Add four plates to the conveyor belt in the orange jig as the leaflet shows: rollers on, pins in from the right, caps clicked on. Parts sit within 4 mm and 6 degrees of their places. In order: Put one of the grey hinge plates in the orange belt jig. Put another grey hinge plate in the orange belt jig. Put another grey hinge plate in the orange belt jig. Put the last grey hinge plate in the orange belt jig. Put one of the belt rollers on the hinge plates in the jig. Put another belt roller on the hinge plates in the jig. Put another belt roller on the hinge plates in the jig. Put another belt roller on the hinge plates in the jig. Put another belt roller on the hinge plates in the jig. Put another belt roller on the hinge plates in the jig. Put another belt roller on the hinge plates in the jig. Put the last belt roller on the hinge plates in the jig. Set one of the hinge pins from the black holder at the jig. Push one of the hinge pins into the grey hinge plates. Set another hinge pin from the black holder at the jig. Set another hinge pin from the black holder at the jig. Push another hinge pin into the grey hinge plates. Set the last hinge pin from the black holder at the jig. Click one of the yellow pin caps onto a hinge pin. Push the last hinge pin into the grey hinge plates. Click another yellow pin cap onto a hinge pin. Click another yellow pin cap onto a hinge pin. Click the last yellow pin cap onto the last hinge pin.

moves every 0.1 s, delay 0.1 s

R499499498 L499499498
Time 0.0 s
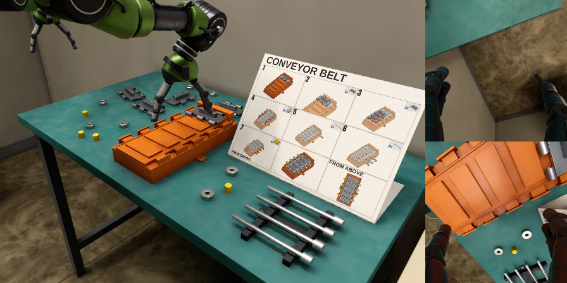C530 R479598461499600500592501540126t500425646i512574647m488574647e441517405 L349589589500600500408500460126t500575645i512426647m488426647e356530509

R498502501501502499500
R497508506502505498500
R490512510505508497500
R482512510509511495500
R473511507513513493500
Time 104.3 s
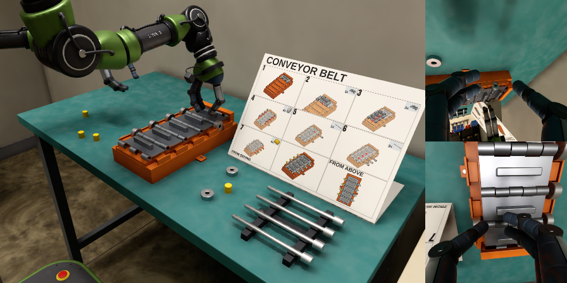C530 R492606485493600506420491559022t500480646i512519646m488519647e426547427 L432599521561579497546467582045t500532645i512470647m488469646e310549476

R417497508498485497500t500497500i500503500m500504500
R417498507498485498500t500496500i500504500m500504500
R417502506499484498500t500496500i500504500m500504500
R418507505499484499500t500496500i500504500m500504500
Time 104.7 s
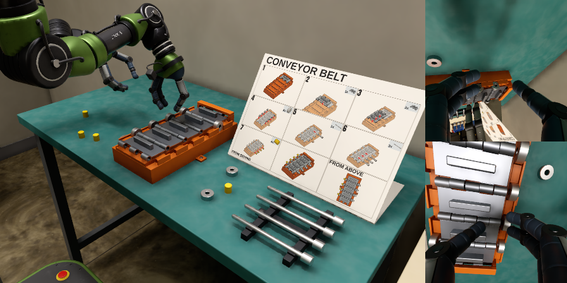C530 R465604488496600502411496545030t500476646i512523646m488523647e414550418 L431599521561579497546467582045t500532645i512470647m488469646e310549476

R422516502500485500500t500496500i500504500m500504500
R430523499500486501500t500497500i500504500m500504500
R445526498500488502500t500496500i500504500m500504500
R462527498500490503500i500504500m500504500
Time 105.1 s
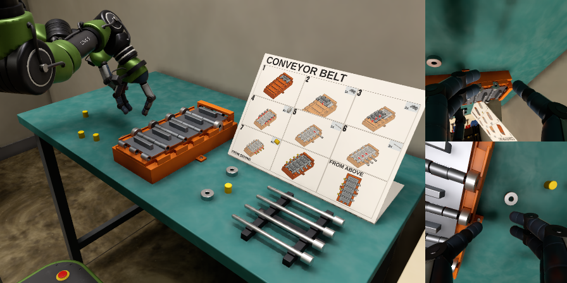C530 R443608489498600501405498531038t500472646i512527646m488527647e409550409 L431599521561579497546467582045t500532645i512470647m488469646e310549476

R477524498501493503500t500496500i500504500m500504500
R488520498
R495514499
R498510499
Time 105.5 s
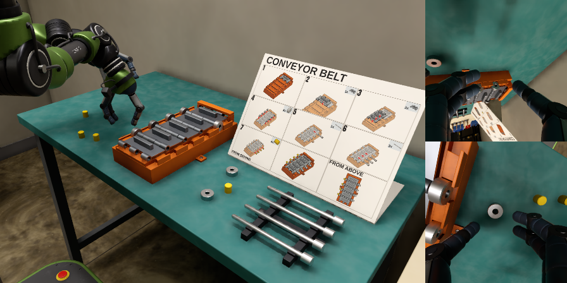C530 R433617488495600501402495522047t500468646i512532646m488531647e409550406 L431599522561579497546467582045t500532645i512470647m488469646e310549476

R499506500
R499504500
hold
hold
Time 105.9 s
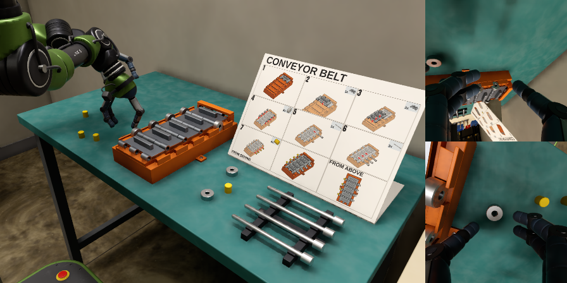C530 R433619488495600501402495521048t500467646i512532646m488532647e409550406 L431599522561579497546467582045t500532645i512470647m488469646e310549476

R499500499
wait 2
R500505499
R500512498
R500519498
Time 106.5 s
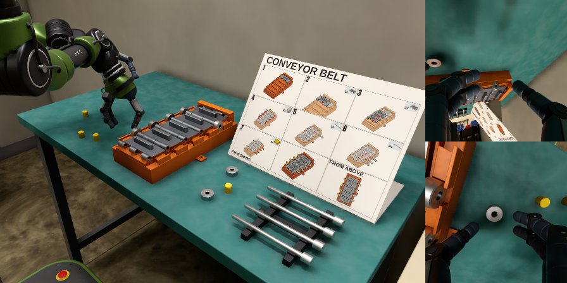C530 R433621488495600501402495521048t500467646i512532646m488532647e409550406 L431599522561579497546467582045t500532645i512470647m488469646e310549476

R499523498
R499521498500499499500
R499517498
R499512499
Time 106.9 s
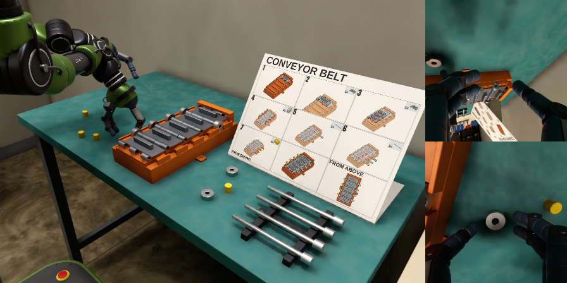C530 R433627488495600501402495521048t500467646i512532646m488532647e409550407 L431599522561579497546467582045t500532645i512470647m488469646e310549476

R500508499500500500500t500505500i500496500m500495500
R500505499t500512500i500488500m500488500
R500503499t500512500m500488500
Rt500501500i500496500m500497500
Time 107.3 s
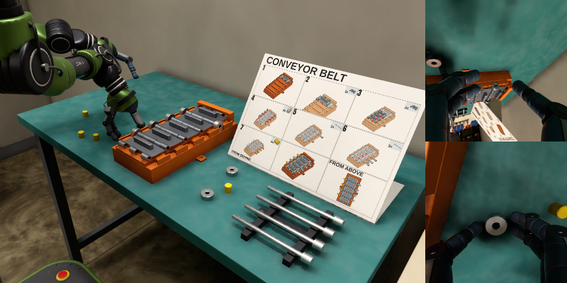C530 R433630488495600501402495521035t500474646i512526647m488525647e409550408 L431599522561579497546467582045t500532645i512470647m488469646e310549476

Rt500505499i500497500m500496499
Rt500510497i500493498m500492498
Rt500516495i500489497m500488497
Rm500489497
R499500499i500490497m500489496
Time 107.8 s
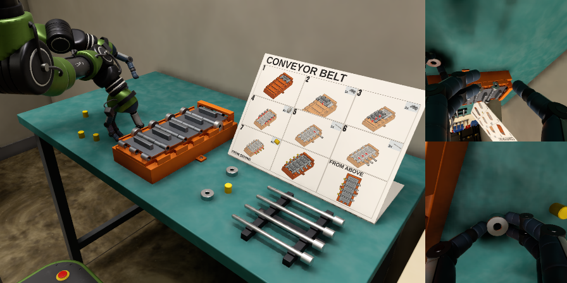C530 R433631488495600501402495521024t500480645i512521646m488520646e409550408 L431599522561579497546467582045t500532645i512470647m488469646e310549476

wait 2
R499493499
R499485499
R500472500502501499500
R503461500505502499500
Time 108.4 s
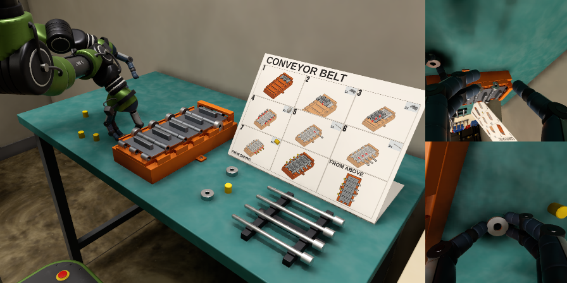C530 R433629488495600501402495521023t500480645i512521646m488520646e409550407 L431599522561579497546467582045t500532645i512470647m488469646e310549476

R510448500510504498500
R517439499515506497500
R522437498517508497500
R523440496517508497500
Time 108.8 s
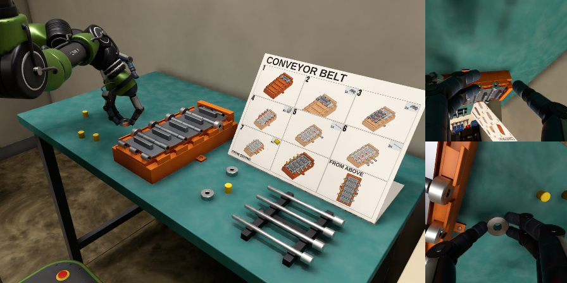C530 R435614488497599510403495524023t500480645i512521646m488520646e408550401 L431599522561579497546467582045t500532645i512470647m488469646e310549476

R521451497514507497500
R517463498511505498500
R512475499508504498500
R508482500506503499500
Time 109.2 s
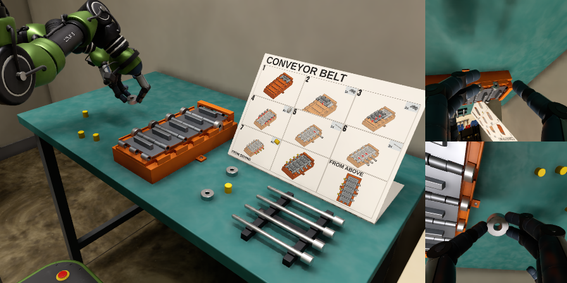C530 R442598488501597525405493530023t500480645i512521646m488520646e406549394 L431599521561579497546467582045t500532645i512470647m488469646e310549476

R505487500504502499500
R503491500
R502494499
R501496499501501500500
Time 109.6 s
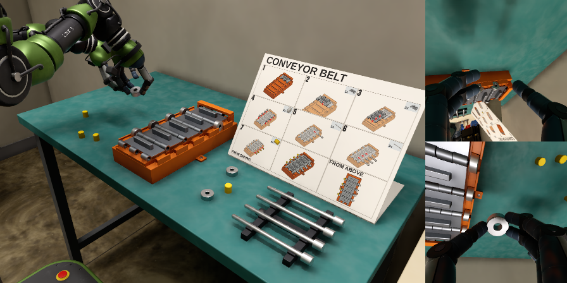C530 R445592488503595532406492533023t500480645i512521646m488520646e405549393 L431599521561579497546467582045t500532645i512470647m488469646e310549476

hold
hold
hold
hold
B500496500
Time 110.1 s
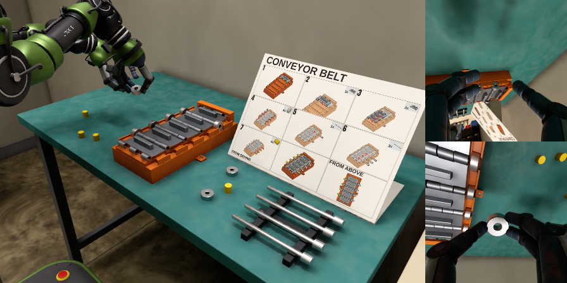C530 R446591488503594533406492534023t500480645i512521646m488520646e405549393 L431599521561579497546467582045t500532645i512470647m488469646e310549476

B500489500
B500481500
B500473500
B500466500
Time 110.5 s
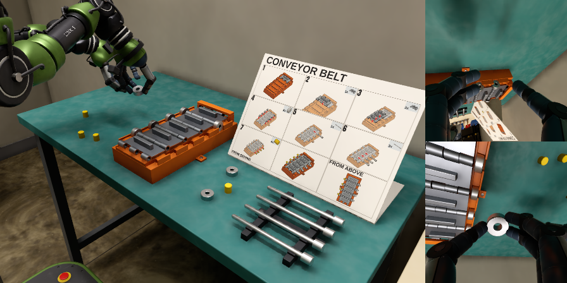C530 R448591486504595532406492534023t500480645i512521646m488520646e408549390 L434599519561579497546467582045t500532645i512470647m488469646e314549473

B500459500
B500453500
B500448501
B500444501
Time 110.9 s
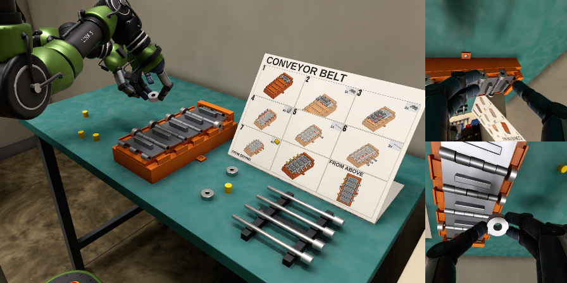C530 R462591474504594533406492534023t500480645i512521646m488520646e421549378 L448599507561579497546467582045t500532645i512470647m488469646e327549462

B499440500
B499437500
B500435500
B500433500
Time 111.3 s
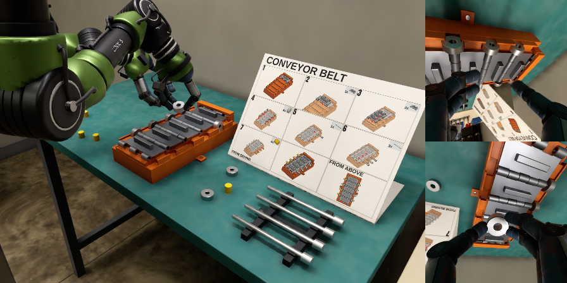C530 R481591456503594533406492533023t500480645i512521646m488520646e441549361 L467599490561579497546467582045t500532645i512470647m488469646e346549444

B499433500
B499434501
B500436501
B500439500
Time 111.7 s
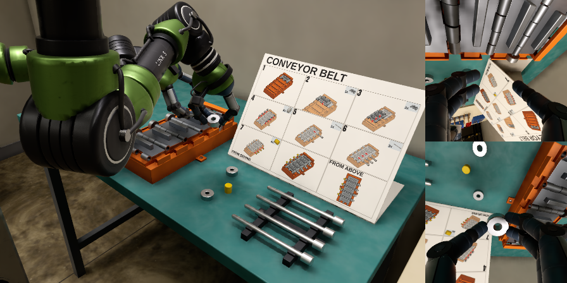C530 R503591436503594533406492533023t500480645i512521646m488520646e462549341 L489599470561579498546467582045t500532645i512470647m488469646e368549424

B500442500
L498500501 B500446500
B500452500
B499458500
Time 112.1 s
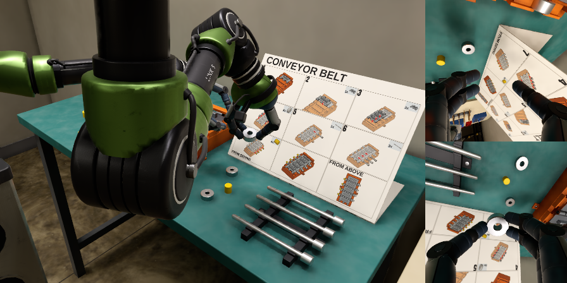C530 R522591419503594533406492533023t500480645i512521646m488520646e482549324 L508599452561579498546467582045t500532645i512470647m488469646e387549407

B499464501
B500471500
B500478500
B500486500
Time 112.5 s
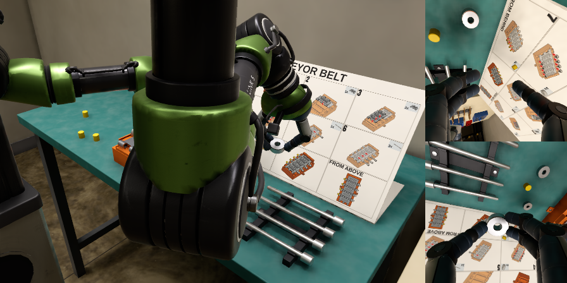C530 R534591408503594533406492533023t500480645i512521646m488520646e494549313 L520599441561579498546467582045t500532645i512470647m488469646e399549396

B500494500
hold
hold
R498500503502504504500 L498500500495497499500
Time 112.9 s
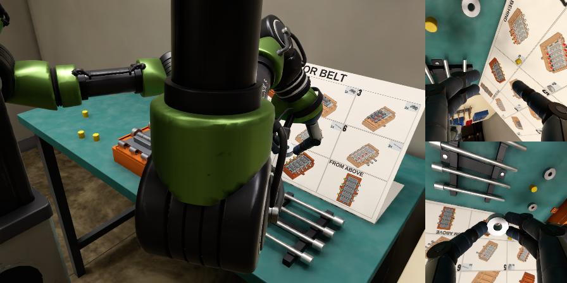C530 R537591406503594533406492533023t500480645i512521646m488520646e497549310 L523599439561579498546467582045t500532645i512470647m488469646e402549393

R500502506505509509500 L499500498489494499500
R501504515511517518500 L499500497479487499500
R501506522515524527500 L498499496469482498500
R500507529519531534500 L497499496461477498500
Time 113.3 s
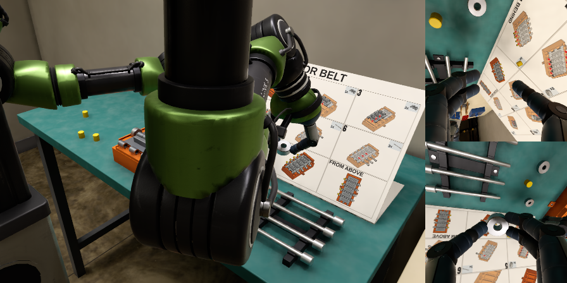C530 R536592408498593537410482540023t500480645i512521646m488520646e496549312 L522599439562578493540476588045t500532645i512469647m488469646e402549394

R499507532520534537500 L495500496456474497500
R499506533521536539500 L494500496453473497500
R499506533520536540500 L494499496452473498500
R497506532520536540500 L494498495452473498500t500496499i500503499m500503499
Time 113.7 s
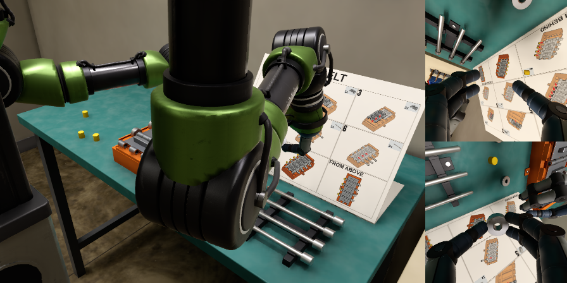C530 R536595419482578560444441559023t500480645i512521646m488520646e497550319 L521599438569569476514519597046t500532645i512469647m488469646e405549393

R494507530519534539500 L495498495452473499500t500497500i500502500m500502500
R492506526517530534500 L494499495452473499500t500496500i500503500m500503500
R491505521514524528500 L494499495452473499500t500499501
R492503515510517521500 L494498495452473499500t500497500i500503500m500503500
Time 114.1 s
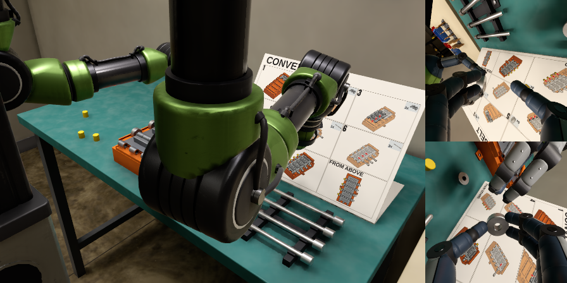C530 R535597430481553583499416554023t500480645i512521646m488520646e497550321 L520598436579551466488567573041t500529645i512471646m488471646e408549393

R493502510507512515500 L495498496452474500500t500499500i500502500
R495501506504508509500 L496497496451474500500t500496499i500503500m500502500
R497501503503505506500 L497498497451475501500t500499500i500501500
R498500502502503504500 L498497497451475501500t500496500i500502500m500502500
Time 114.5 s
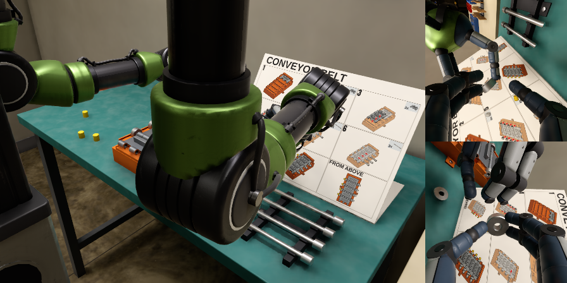C530 R533597434486542590524414544023t500480645i512521646m488520646e496550320 L519597435590532470473594521036t500527645i512474646m488474646e409550392

R499500501502502503500 L499497498451476502500t500499500
L500497498450476502500t500497500i500503500m500502500
L501497499450477502500t500500501i500502500m500502500
L501497499450477502500t500497500i500502500
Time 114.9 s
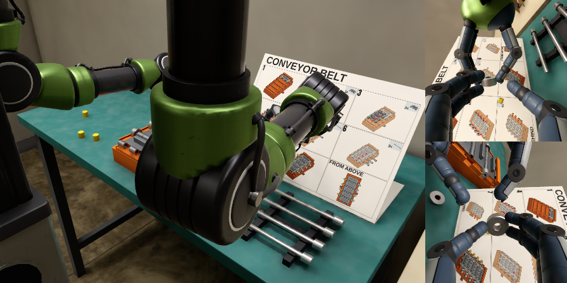C530 R533598435487539591529414541023t500480645i512521646m488520646e496550320 L519596435596520482474588460031t500524645i512476646m488476646e410550392

L501497499450478503500t500499500m500502500
L501497500449479503500t500496499i500503500m500502500
L502497500449479503500t500501500i500500501
L502498501448479503500
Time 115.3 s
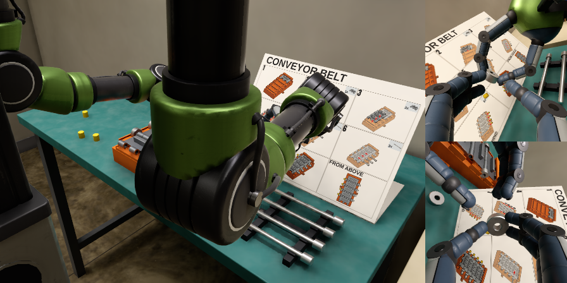C530 R533598435487539591529414541023t500480645i512521646m488520646e496550320 L519595436598518497488550414027t500522645i512478646m488478646e411550392

L502498501449480503500i500499500
L501498500450481503500m500500501
L501498500453483502500
R499499499 L503500500462486501500
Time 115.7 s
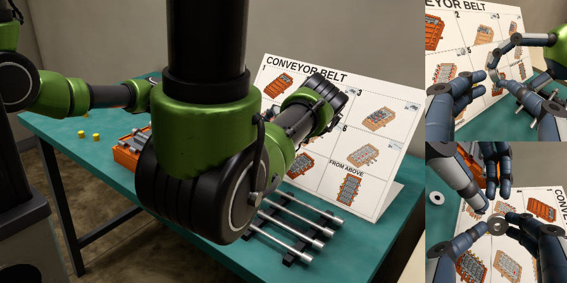C530 R533598435487539591529414541023t500480645i512521646m488520646e496550320 L520595437597524508510495401028t500523645i512478647m488478646e410550391

L506501500473490501500
L510503501484494501500
L512504501
L511503501
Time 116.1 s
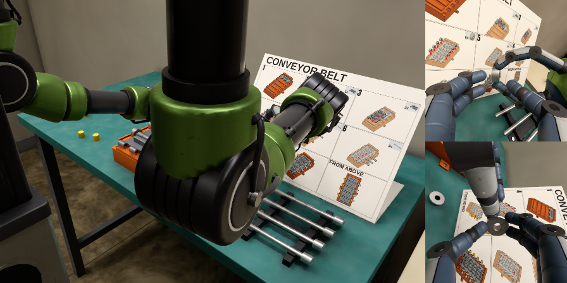C530 R533598435487539591529414541023t500480645i512521646m488520646e496550320 L522596437595529511523461411028t500523645i512478646m488478647e409550392

L509502501
L506501500
L504501499
hold
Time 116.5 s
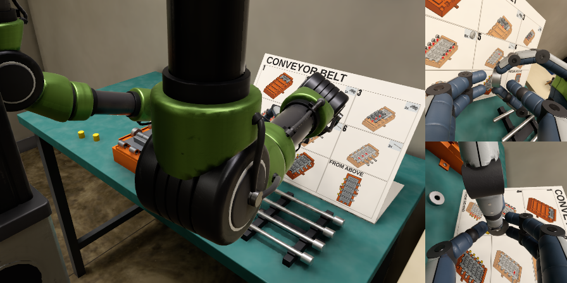C530 R533598435487539591529414541023t500480645i512521646m488520646e496550320 L525597437595530512524459412028t500523645i512478646m488478647e411550394

hold
hold
hold
L502499500
L505499500t500496500i500504500m500505500
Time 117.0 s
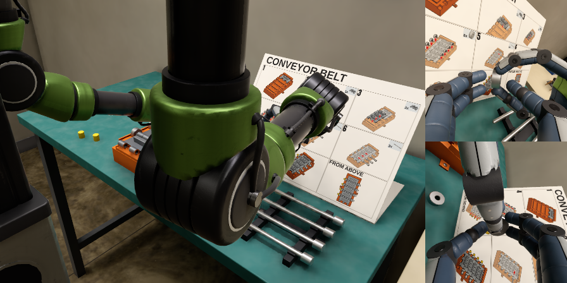C530 R533598435487539591529414541023t500480645i512521646m488520646e496550320 L526597437595530512524459412028t500523645i512478646m488478647e411550394

L505499500t500489500i500511500m500506500
L504499500m500506500
Lt500495500i500505500m500506500
Lm500502500
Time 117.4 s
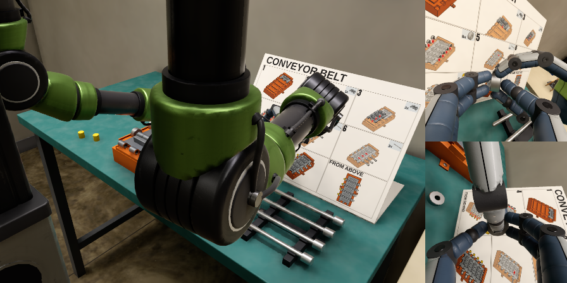C530 R533598435487539591529414541023t500480645i512521646m488520646e496550320 L528597438595530512524459412013t500514645i512486647m488484647e412550395

Lt500496498i500504498m500504498
Lt500490496i500509497m500507497
Lt500487494i500511496m500510496
hold
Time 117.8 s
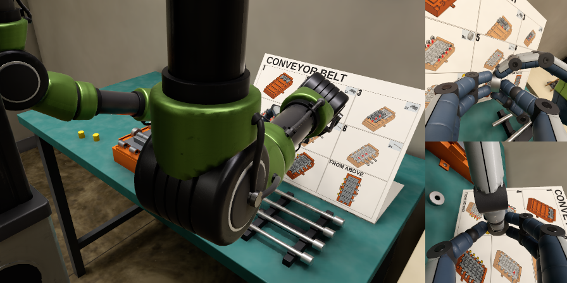C530 R533597435487539591529414541023t500480645i512521646m488520646e496550320 L528597438595530512524459412010t500513645i512486646m488486646e412550395

Lt500488495i500511496m500510496
hold
Rt500506498i500495498m500494498
Rt500499500i500499500m500499500
R499499498t500498500i500502500m500501500
Rt500498500i500503500m500503500
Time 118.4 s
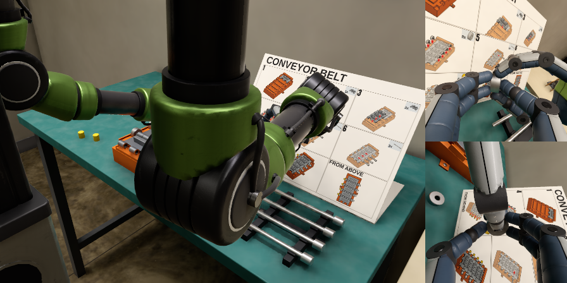C530 R533597435487539591529414541025t500479645i512521646m488521646e496550320 L528597438595530512524459412009t500512644i512487646m488486646e412550395

R500499496t500497500i500504500m500504500 L495498499
R501497494t500492500i500508500m500509500 L489496498
R501495490t500491500i500508500 L481496501499499506500
R501494488i500505500 L476497509498497517500
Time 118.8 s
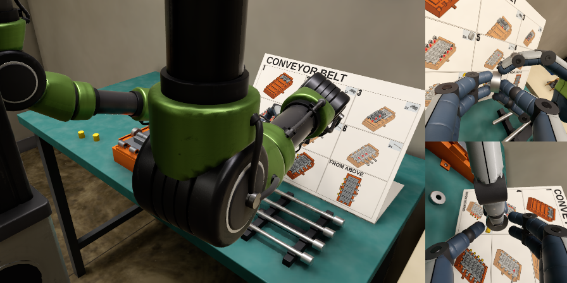C530 R533597434487539591529414541037t500473645i512527646m488527646e496550320 L526596437595530512524459412009t500512644i512487646m488486646e412550394

R501494487 L471499520497495530500
R501495488i500501500 L467502531496492540500
R501495491 L463505540495489546500
R500497493 L461508546496486549500
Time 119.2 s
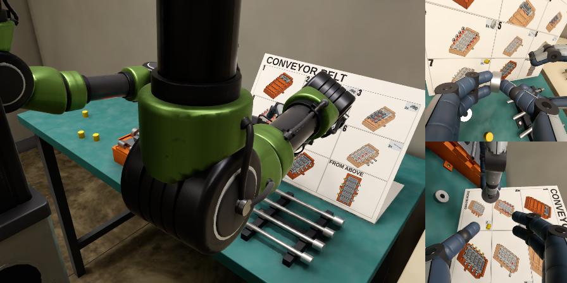C530 R533595430487539591529414541045t500468645i512530646m488531646e494550318 L518597442583554513537465414009t500512644i512487646m488486646e408549390

R500498495 L460510548496485551500
R500498496 L461511548497484552500
L463511545497484550500
L468512540498484547500
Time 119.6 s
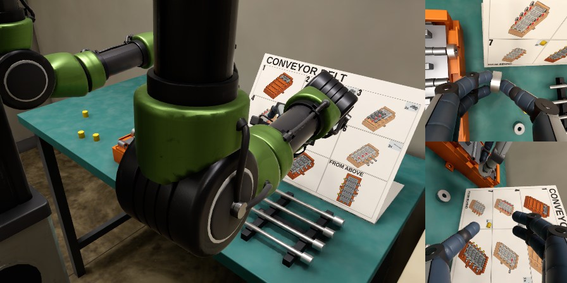C530 R534595428487539591529414541046t500468645i512531646m488531646e493550317 L503602459533592520565493424009t500512644i512487646m488486646e414550396

L475512532498486541500
L483512522499489533500
L489512513499493523500
L494513506
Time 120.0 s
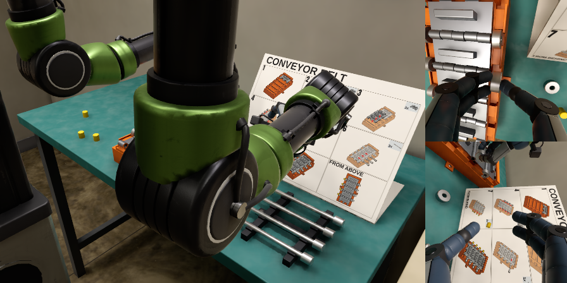C530 R534595428487539591529414541046t500468645i512531646m488531646e493549316 L494606469488597519572522434009t500512644i512487646m488486646e426550408

L497512502t500489496i500512495
L499510500
L499507499
L500505499
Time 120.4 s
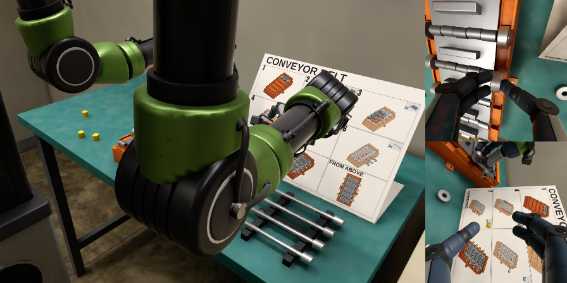C530 R534595428487539591529414541046t500468645i512531646m488531646e493549316 L493610471480596518572527436009t500513645i512487646m488486646e430549412

hold
hold
hold
hold
L499500499
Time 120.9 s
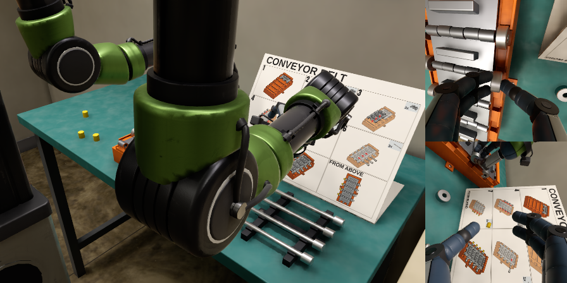C530 R534595428487539591529414541046t500468645i512531646m488531646e493549316 L494611471480596518572527436009t500513645i512487646m488486646e430549412

L500501499
L500502499
L500503500
L500502499
L501502498499500499500
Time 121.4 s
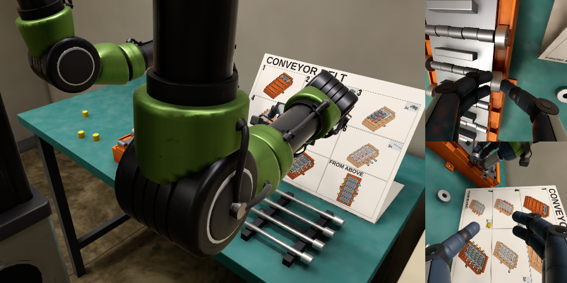C530 R534595428487539591529414541046t500468645i512531646m488531646e493549316 L494612471480596518572527436009t500513645i512487646m488486646e430549412

L501501498497500497500
L500502499495500495500
L498503501493500493500
L496504502492500491500
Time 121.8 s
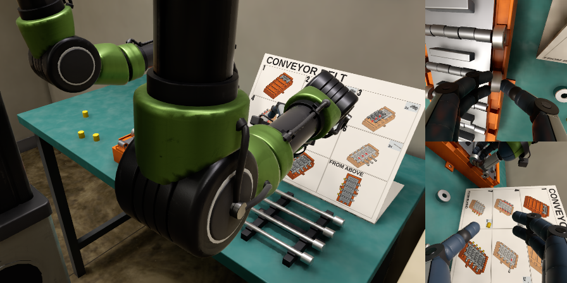C530 R534595428487539591529414541046t500468645i512531646m488531646e493549316 L494613470482597516572524435009t500513645i512487646m488487646e430549412

L496503502493500492500
hold
Lt500488495m500508497
hold
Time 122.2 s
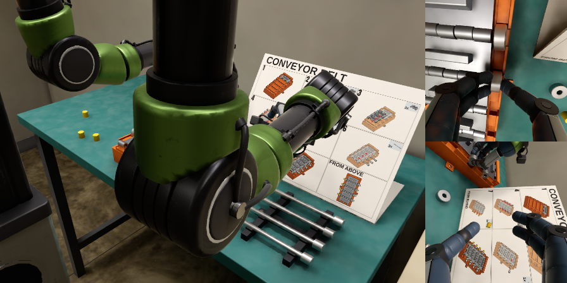C530 R533595428487539591529414541046t500468645i512531646m488531646e493549316 L493614471491599508574513434009t500513645i512487646m488487646e429549413

hold
R497502501497497497500 Lt500491496i500509497m500506498
R494505503494492494500 Lt500497499i500503499m500502499
R489510508489484488500 Lt500501500i500499500m500499500
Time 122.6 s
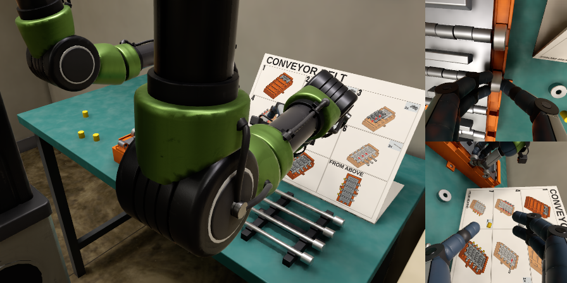C530 R533595429486541590527414543046t500468645i512531646m488531646e493549316 L493614471491599508574512434009t500513645i512487646m488486646e429549413

R484514512484476482500m500501500 L499498500t500502500i500498500m500498500
R480517516479469477500 L499493500t500503500i500497500m500497500
R477519519476465474500 L499486500t500503500i500496500m500496500
R476520519474463472500 L498477502501499499500t500504500m500498500
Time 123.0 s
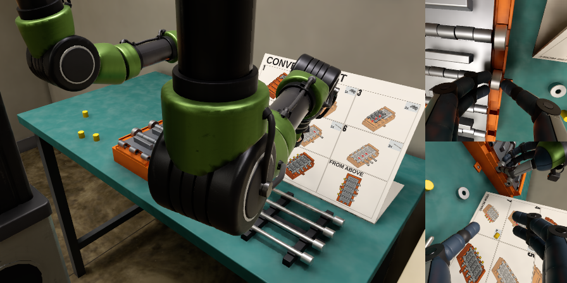C530 R528600432474560576496421561046t500468645i512531646m488531646e499550323 L493613471491599508574512434014t500516645i512485646m488484646e429549413

R474521519473463472500 L496470506502497499500m500498500
R474520519473463471500 L490467518504494497500t500502500
R474520520474464472500t500499500i500501500 L483469528505492496500i500499500
R476519519475465473500 L482474531505491496500t500501500
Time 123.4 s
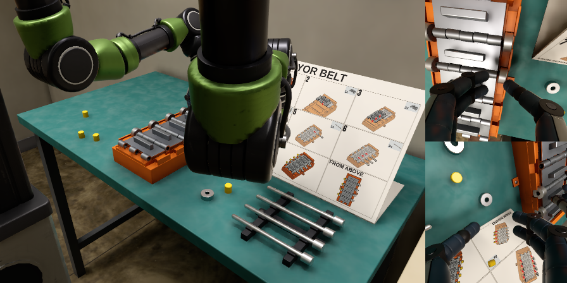C530 R520608438472587541447450569046t500468645i512531646m488532646e505549340 L492604475493599510577512437020t500519645i512482646m488482646e428549413

R479517517476468475500 L483479528505492497500
R484514512480473478500 L487484522504494498500
R488511507485480483500 L491489515503496498500
R493510503490487489500 L494492510502497499500
